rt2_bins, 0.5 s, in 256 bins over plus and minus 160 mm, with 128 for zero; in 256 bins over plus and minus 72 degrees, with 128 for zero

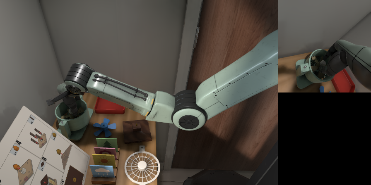R 764 -163 837, 3 -2 -100, 63 -78 4, 15, tips 19 32 148, 20 80 150, 8 52 89, -13 49 80. Base. Camera 468 411 1426, 3 -76 -65, -100 -4 0

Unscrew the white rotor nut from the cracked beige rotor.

0 127 128 127 131 129 84 223 128 128 128 128 128 128 128 128 128 128 128 128 128 128 128
